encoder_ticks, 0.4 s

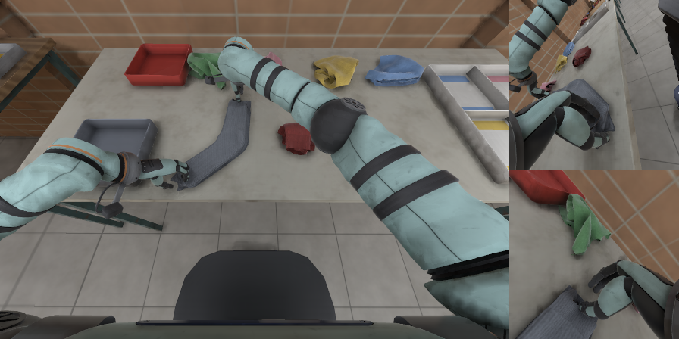R joints 95 6 -59 35 63 -75 74, 708 58 23, -1 0 -100, 100 0 -1, 26, tips 12 20 104, 18 59 105, 3 59 105. L joints 18 70 -10 142 91 -76 25, 373 209 23, 0 -1 -100, -59 81 0, 27, tips 12 -20 104, 18 -59 105, 4 -59 105. Torso joints 155. Base. Head 0 49. Camera 194 2 446, 46 0 -89, 0 -100 0
3131,2116,1372,2441,2765,1191,2885,26,12,20,104,18,59,105,3,59,105,2255,2849,1932,3660,3087,1182,2336,27,12,-20,104,18,-59,105,4,-59,105,155,0,0,2048,2048,2602

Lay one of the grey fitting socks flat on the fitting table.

3153,2128,1392,2461,2784,1150,2892,26,13,20,104,18,59,105,3,59,105,2285,2884,1965,3669,3152,1167,2361,27,12,-19,105,18,-59,105,4,-59,105,155,0,0,2048,2048,2602
